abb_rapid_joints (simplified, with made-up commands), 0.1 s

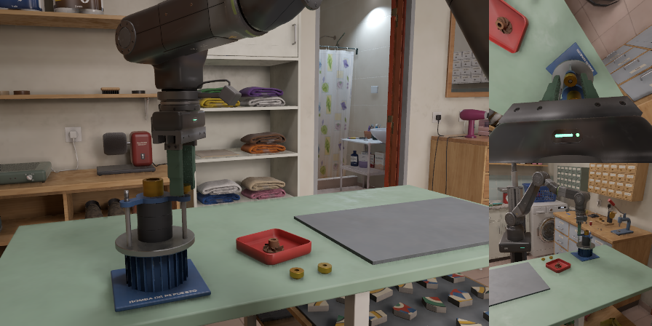R joints -52 46 50 1 84 -24, 495 460 178, -1 0 -100, -97 23 1, 40. Torso joints 430. Camera -165 350 318, 99 1 -16, 1 -100 -1
MoveAbsJ [-52.3,46.3,50.1,0.5,83.7,-24.5], v10, fine, tool0;
g_MoveTo 39.9;
Set_torso [430.0];

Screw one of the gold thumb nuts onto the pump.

MoveAbsJ [-52.4,46.1,50.6,0.1,83.2,-35.3], v20, fine, tool0;
